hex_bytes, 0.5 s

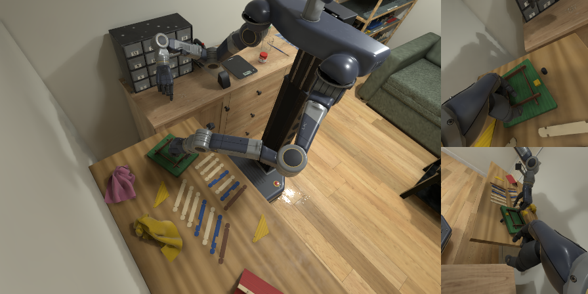R -181 771 836, 4 99 -15, 23 -16 -96, 21, tips 15 22 124, 15 72 126, 6 43 74, -10 40 66, -21 39 60. L -101 841 541, 0 100 0, 86 0 -51, 14, tips 15 -26 125, 15 -67 126, 6 -43 74, -10 -41 66, -22 -39 59. Base. Camera 904, 7 82 57, 100 -8 0

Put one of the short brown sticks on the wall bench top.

800800800800800800C898008008008008008008008008008008008008008008007E97F789D7E67F3801F398027C180080E865802800800800800800800800800800800800800
